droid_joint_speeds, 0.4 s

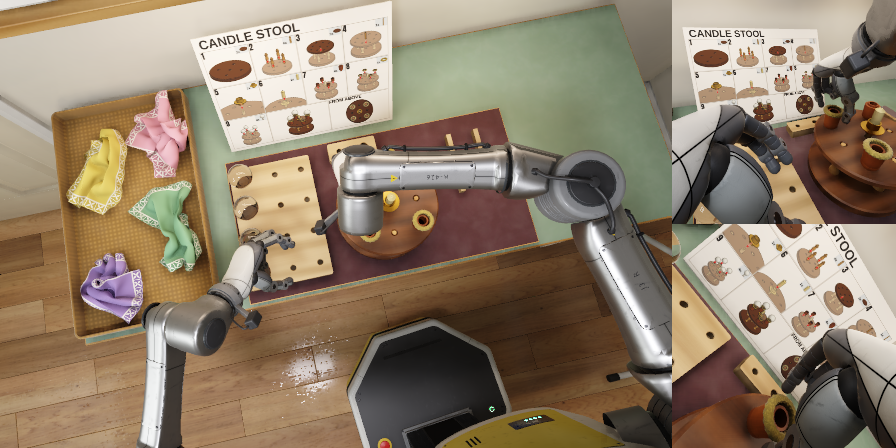R joints 94 17 -79 71 -123 86 -112, 663 95 160, -1 -26 -97, 100 3 -2, 35, tips 13 15 134, 16 86 136, 6 47 80, -11 43 71. L joints 14 68 -7 107 -83 58 -160, 529 283 192, -13 -60 -79, -98 20 0, 55, tips 13 -15 134, 26 -86 135, 7 -86 136, -11 -43 71. Torso joints 689. Base. Camera 423 217 1087, 17 -6 -98, -30 -95 0

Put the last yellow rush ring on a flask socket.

[0.04, 0.02, 0.02, 0.01, 0.04, 0.03, -0.02, 0.67, 0.000, 0.000, 0.000, 0.000, 0.000, 0.000, 0.000, 0.000, 0.000, 0.000, 0.000, 0.000, 0.00, 0.00, 0.00, 0.00, 0.00, 0.00, 0.00, 0.47, 0.000, 0.000, 0.000, 0.000, 0.000, 0.000, 0.000, 0.000, 0.000, 0.000, 0.000, 0.000, 0.000, 0.000, 0.000, 0.000]
